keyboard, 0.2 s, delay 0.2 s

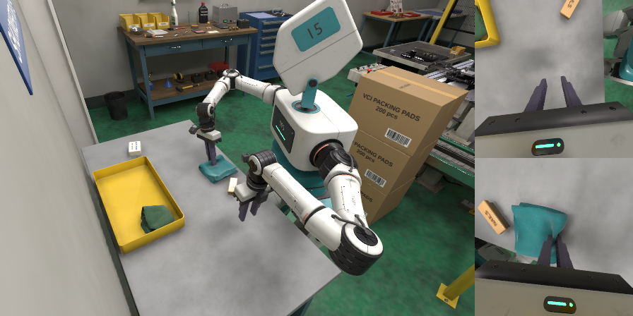R -74 792 963, 14 98 -15, -66 21 72, 11. L 75 703 582, -8 99 11, 83 0 55, 38. Base. Camera 1636, 4 62 78, 100 -6 0

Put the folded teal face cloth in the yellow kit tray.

R> d9 r30 s11 i2 j2 x6
